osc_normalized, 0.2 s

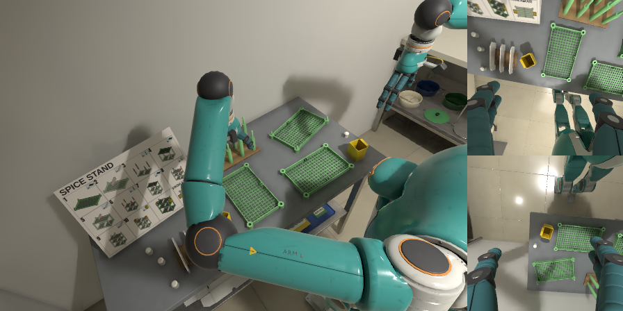R 299 -280 339, 1 0 -100, 0 100 0, 126, tips 0 -75 146, 12 74 147, -12 74 147. L 475 251 336, 0 0 -100, 0 -100 0, 126, tips 0 75 145, 12 -74 147, -12 -74 147. Base. Camera 79 486 883, 55 -35 -76, -64 -76 -12

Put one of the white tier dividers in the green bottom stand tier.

[0.000, 0.000, 0.000, 0.000, 0.000, 0.000, -1.00, 0.000, 0.000, 0.000, 0.000, 0.000, 0.000, 0.000, 0.000, 0.000, 0.000, 0.000, 0.000, 0.000, 0.000, 0.000, -1.00, 0.000, 0.000, 0.000, 0.000, 0.000, 0.000, 0.000, 0.000, 0.000, 0.320, -0.044, -0.069]
